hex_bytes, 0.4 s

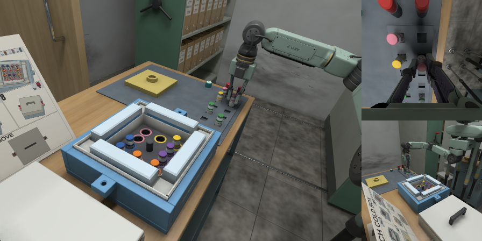R 266 402 753, 1 100 0, 88 0 -48, 20. Base. Camera 1260, 8 58 81, 99 -13 0

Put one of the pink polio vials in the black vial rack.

4836C754A80A7FA801E18800800800
